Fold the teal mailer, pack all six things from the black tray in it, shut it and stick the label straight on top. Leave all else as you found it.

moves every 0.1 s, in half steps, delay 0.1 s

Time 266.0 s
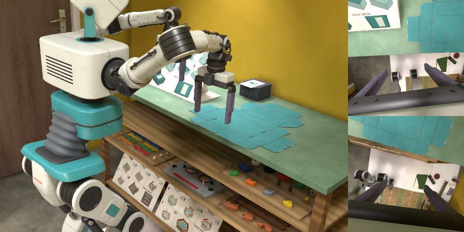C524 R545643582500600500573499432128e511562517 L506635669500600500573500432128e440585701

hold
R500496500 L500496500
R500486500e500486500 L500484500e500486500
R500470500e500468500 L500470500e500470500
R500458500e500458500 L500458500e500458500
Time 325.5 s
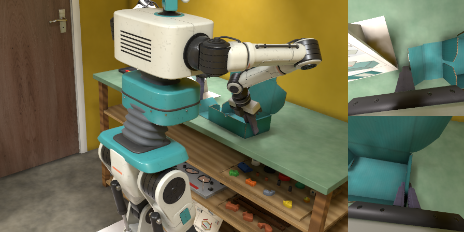C524 R595676625541587529561498421009e613576561 L543674699503600495561494421000e474570704

L523476470499500498514
L531466458499500496510e523478493
L536472454497500499536
L534470455497500499500
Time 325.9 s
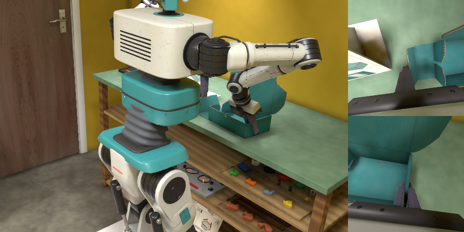C524 R595676625541587529561497421009e613576561 L548670693504600495561494421000e478568703

R501500502 L534464455499500498540
L535462457499500498537
L536464454500500500519
L539474451e541484483
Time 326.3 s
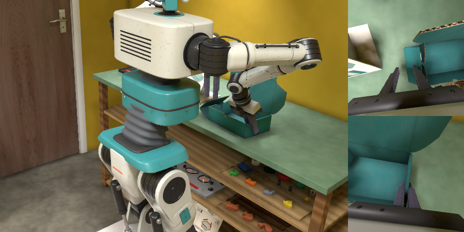C524 R596676625541587529561498421009e613576561 L556662682504600495561493421052e486564700

L541488449e546492481
L541506449e547500478
L537520452500500496487
L525536463515500482500
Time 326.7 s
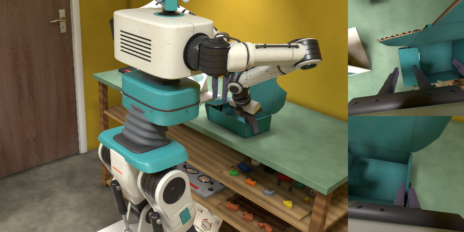C524 R596676625541587529561498421009e613576561 L564661672504600495561494421052e494563696

L508544476530500467474
L490550485542498465500
L475556496546496474477e535526485
L479546501542500480500e529564491
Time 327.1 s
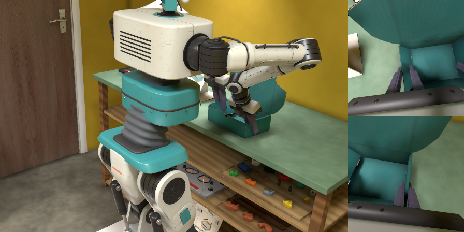C524 R595676625541587529561497421009e613576561 L565670668525595520561500421024e499562693

L474544505534504489476e519578495
L481534505520502497500e508556499
hold
hold
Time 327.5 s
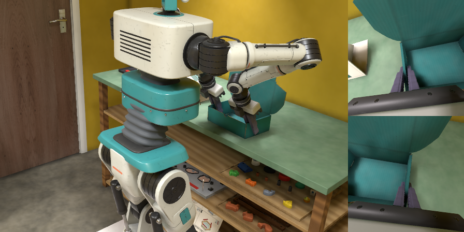C524 R595676625541586529561498421009e613576560 L563673669536586537561508421011e501573693

L489524498505500509500
hold
hold
R501500502497500499519
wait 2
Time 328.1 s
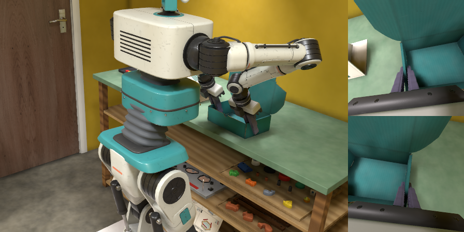C524 R595676625541586529561498421009e613576560 L563673669537586536561507421011e501573694

hold
hold
hold
hold
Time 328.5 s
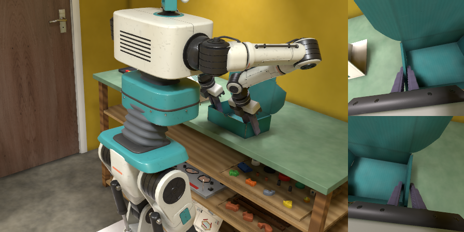C524 R595676625541587529561497421028e613576561 L563673669537586536561507421011e501573694

hold
R499484498499500503500
R496454495496502508500
R492422496492500514472e505434473
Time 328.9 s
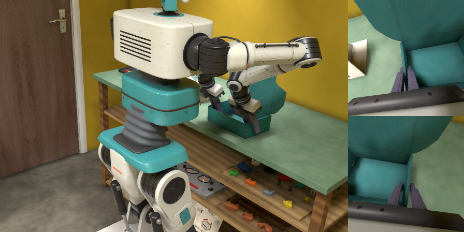C524 R595673624540587528561497421028e613575561 L563673669537586536561507421011e501573694

R488400502490498519500e501416468
R485406523487482518500
R483434547486458509500
R482458566486442503500
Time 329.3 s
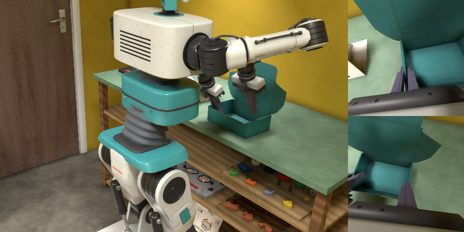C524 R592654627528593524569498428000e613560555 L563673669537586536561507421011e501573694

R479470574486438503500
R474478574488438502500
R472486573488436502500
R468496570488436502500e479512557
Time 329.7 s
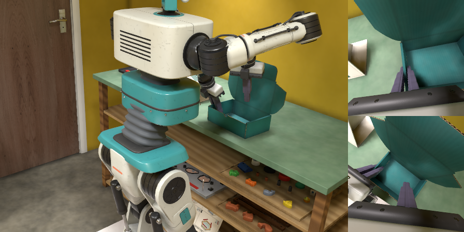C524 R586647643515596524594494467000e610556562 L563673669537586536561507421011e501573694

R465508566488436502500e476518560
R460516564490436502500e471530566
R457524561490438502500e466534568
R455526562489438500500
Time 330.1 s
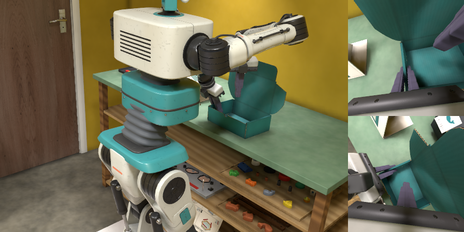C524 R578649657502598519599495515000e605560576 L563673669537586536561507421011e501573694

R456526564489438500500
R461522555492446501500
R472516540494460502500
R485510523498476501500
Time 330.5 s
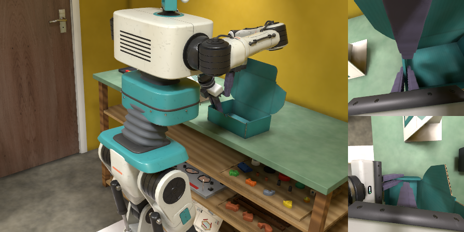C524 R568654669495599510584499554000e594570591 L563673669537586536561507421011e501573694

R495504510500490500500
hold
hold
hold
hold
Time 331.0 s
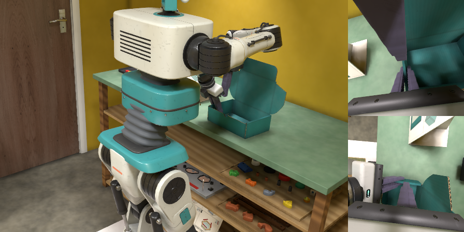C524 R567655671494599509580500560000e590572595 L563673669537586536561507421011e501573694

hold
R505502502
hold
hold
hold
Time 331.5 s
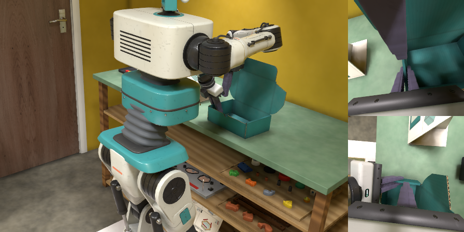C524 R568655671494599509580500560000e590572595 L563673669537586536561507421011e501573694

R500526500497500497500 L489524498506500511508
R500548500494500496500
R500548500
R503534501499500498500
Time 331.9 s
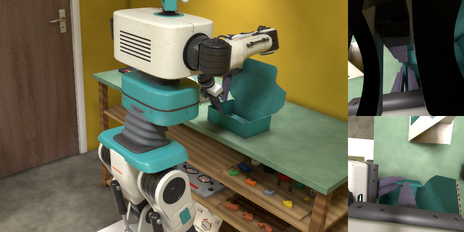C524 R567662671496600506580500560000e588576597 L563674669536586537561508421013e502573693

R502530499e495506504 L494514500505500507508
R502536499e495510504 L494514500
R502536499 L494512500502500506508
R504534499
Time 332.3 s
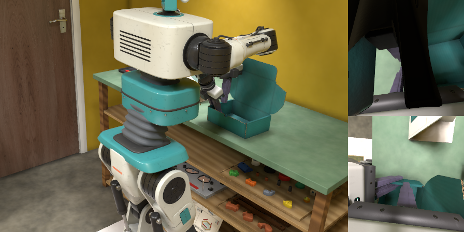C524 R567663671496600506580499560000e588576597 L562675669535586538561510421014e503574693

R506534498
R507534497
R507536495
R509536495
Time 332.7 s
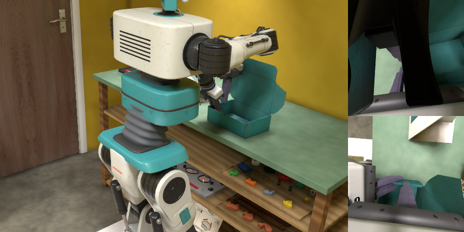C524 R567663671496600507580499560000e588576597 L562675669535586538561511421014e503574692

R509538495
hold
R509540495
R507540495
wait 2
R506538498 L496508501500500504515
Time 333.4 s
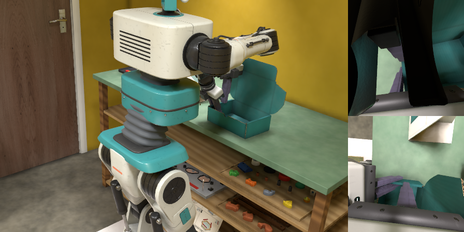C524 R567663671496600507580499560000e588576597 L562675669535585538561511421014e503574692

R503534501 L496508501500500504504
R501534502
R501536502
R504536499 L500502506503500501497
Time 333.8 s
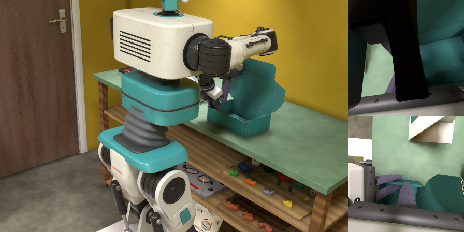C524 R567663672496600507580499560000e588576597 L562676668534586538561511421026e503574692

R505538496 L501502504501500502497
R508538493
R510538492 L503502503500500500500
L503504503500500500497
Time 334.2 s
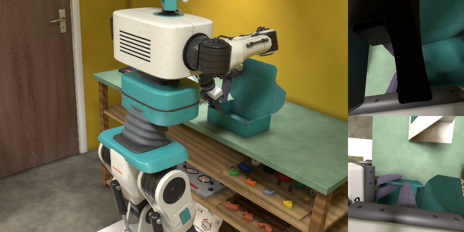C524 R567663671496600507580499560000e588576597 L562676668533586539561512421021e504574692

R508540493 L501504504500500500497
hold
R507538495
hold
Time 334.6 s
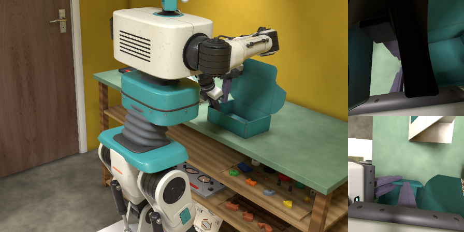C524 R567663671495600508580499561000e589576596 L562676668534586538560511421015e504574692

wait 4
L502504506
L503504507
hold
hold
R504536499 L503506507501500504504
R502534499
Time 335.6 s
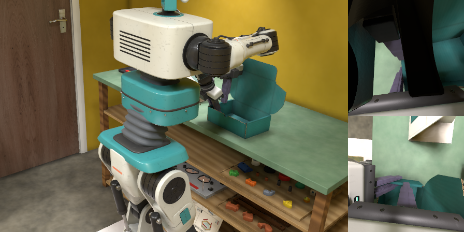C524 R567663671496600507580499561000e588576597 L562676668534586538560511421015e503574693

R501534502
R501536502
R504536499
R507538495 L501502504500500500497
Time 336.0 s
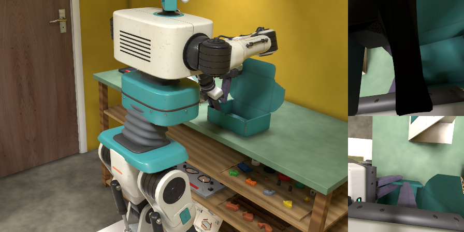C524 R567663672496600507580499560000e588576597 L562676669533586538560512421019e503574692

R508538493 L501502504500500500496
R510538492 L501504504500500500508
R510538492 L500504504501498502497
hold
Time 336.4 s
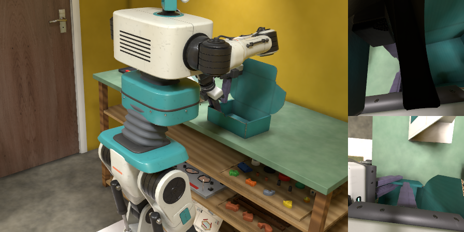C524 R567663671496600507580499560000e589576596 L562676669534586538560511421015e503574692

R508540493
hold
hold
hold
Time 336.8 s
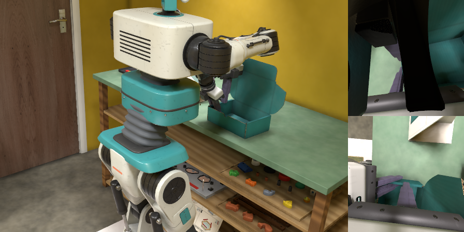C524 R567663671495600508580499561000e589576596 L562676669534586538561512421015e503574692

L500502504501500502500
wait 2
R508508493498500501500 L500502504501500502515
R511478489501500502500
R516450481e526460473
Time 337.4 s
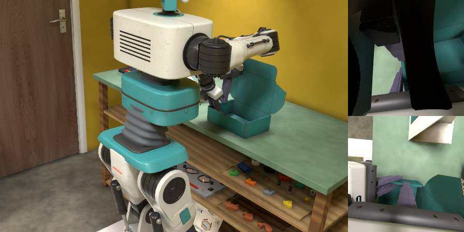C524 R568662671495600508579499561000e589576596 L562676669534586538560511421015e503574692

R517436472
R514460480500500500500
R504488494
hold
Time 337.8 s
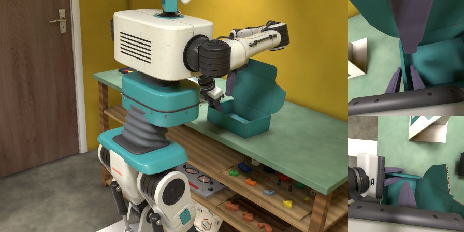C524 R571652666495599509580499560000e595569590 L562676669533586538560512421030e503574693

hold
L500502500
hold
hold
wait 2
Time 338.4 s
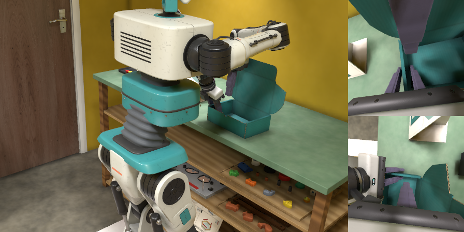C524 R571652666494599509580499560000e595569590 L562676669533586538560512421030e503574692

hold
L499500496
R497500499
L499500498
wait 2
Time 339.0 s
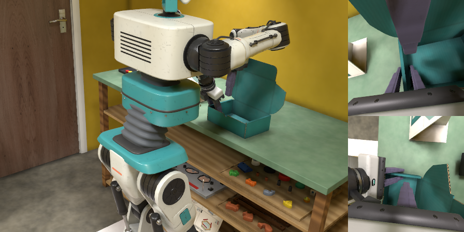C524 R571652666494599509580499560000e595569590 L562676669533586538560512421030e503575692

R517490472
R535476440500500500540
R550464411500498500540e558462416
R554460392498496501540 L500496500
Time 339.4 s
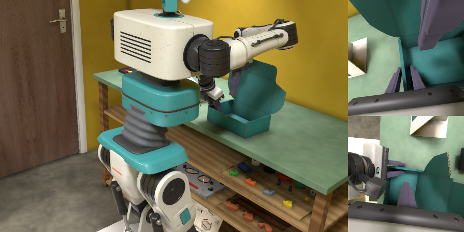C524 R576649658495599509580499561000e600567584 L562676669533586538560512421030e503575692

R552456382498498501540 L497474499494500500500
R546454378498498501540 L496444495486498503500e467452519
R542454378 L492414495476498505500e446428522
R539456376496496501500 L485396499472498506530
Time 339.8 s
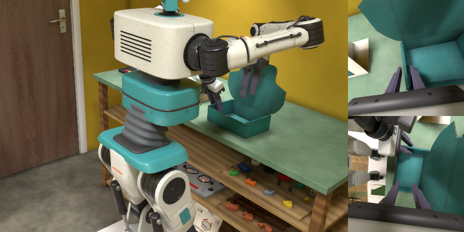C524 R587639632495599509579498562043e612559559 L561668668532589532561507421030e500569694

R538458375e510486372 L472394523479498508500
R537458375496498500500e498490370 L459402545487498511500
R535458378497498499500e488502372 L445404540492496512500
R538458379496496501500e478510374 L434400523492496512500
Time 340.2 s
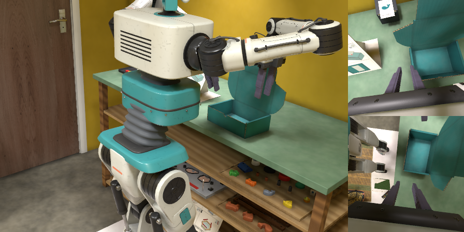C524 R595629605495600509577498563043e614556530 L554645674526594520562500422033e481554699

R539458376e468518375 L427398510492496512500
R537460377496498500500 L426400507493496511500
R530466399 L426400507493496511500
R522474428497498499500 L428404508492496512500
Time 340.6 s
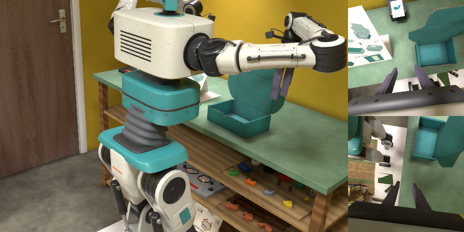C524 R603620579495600508576499564043e608561502 L539623676519597515564499423060e461546700

R511486462 L445424506493496511500
R504496488 L463446503496498508500
L482470503
hold
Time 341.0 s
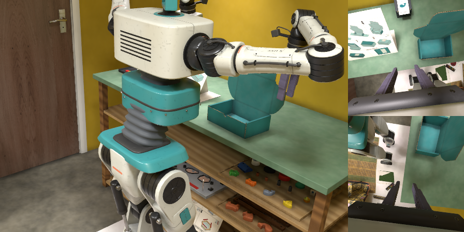C524 R605618572495600508576499565043e603564494 L528608677514598511565499424060e449544698

hold
hold
B500500498
B500500494
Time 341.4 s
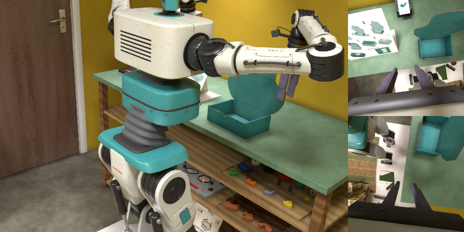C524 R605618572495600507576499565043e603564494 L528607677513598511565500424060e449543698

B500500488
L500500500 B500500481
B500500475
B500500469
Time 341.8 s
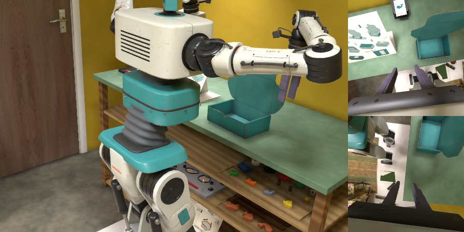C524 R605618567496600507579499562043e601564490 L533607675514598511562500422060e453543699

R499500498 B500500463
L502500499 B500500457
B500500451
B500500446
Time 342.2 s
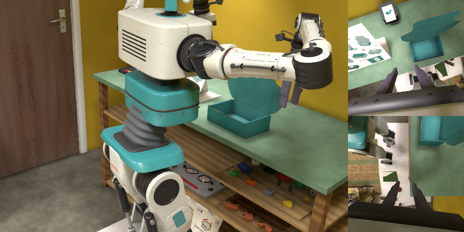C524 R603618553496600508586499552043e591564479 L544607670515598509552500415060e468543702

B500500442
B500500437
B500500433
B500500429
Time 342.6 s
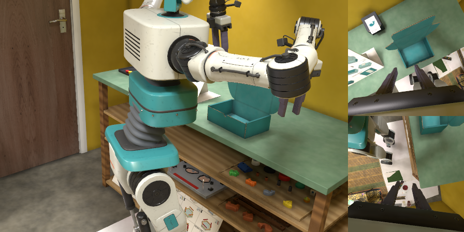C524 R598618533498600508594499535043e572564462 L561607658516598506536500407060e491543704

R499500498 B500500426
L499500498 B500500423
B500500421
B500500419
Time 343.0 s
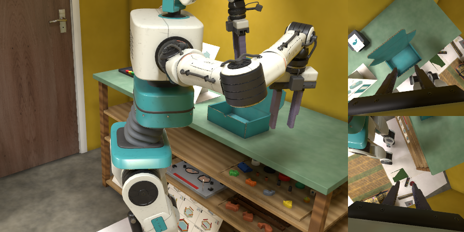C524 R585618509500600509599499513043e545564447 L579607639517598502513500401060e520543701

B500500417
B500500416
B500500416
B500500417
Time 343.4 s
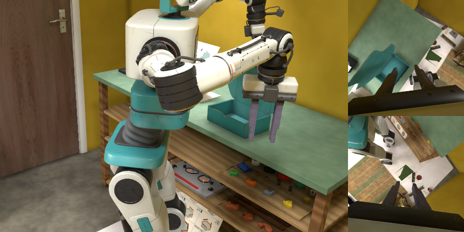C524 R563618485502600508599499484043e502564436 L594607612517599497485500401060e558543685

B500500417
B500500418
R500500500501500502500 B500500419
B500500422
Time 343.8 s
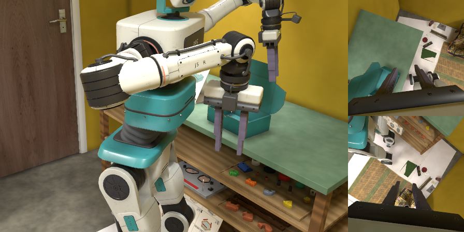C524 R542618471504600508593499463043e476564436 L599607588516599494463500407060e578543670

B500500424
B500500427
B500500431
B500500435
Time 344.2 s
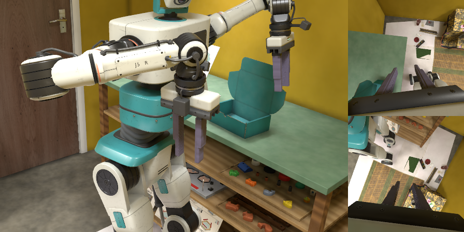C524 R517618462505600507582500442043e444564443 L600607563514599490443500418060e598543647

B500500439
B500500443
B500500448
B500500454
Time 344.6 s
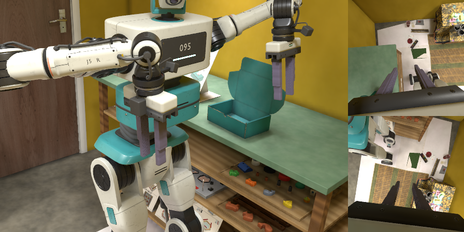C524 R494618459507600506569500427043e416564457 L595607541512598488428500431060e612543620

R502500499 B500500460
B500500466
L503500501 B500500471
B500500477
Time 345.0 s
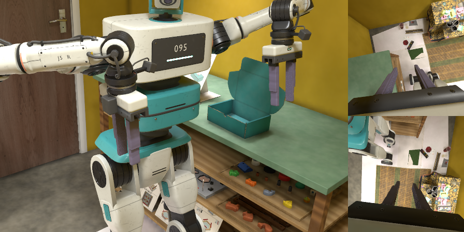C524 R483618459507600505561500421043e406564464 L591607531511598486421500438060e616543610

B500500484
R503500501 L501500502 B500500491
B499500496
B493500499
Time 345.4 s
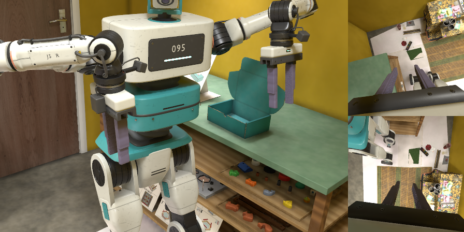C524 R478618460507600505557500418043e401564469 L590607527510598486419500442060e618544603

B482500500
B469500500
B458500500
B450500500
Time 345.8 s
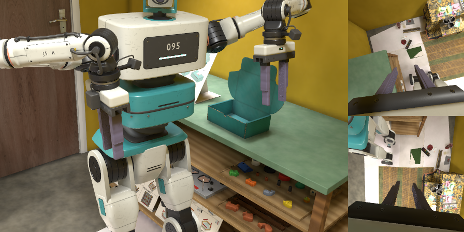C524 R473618467507600505557500418043e397564474 L584607534510599486419500442060e613544609

B443500500
B438500500
B436500500
B437500500
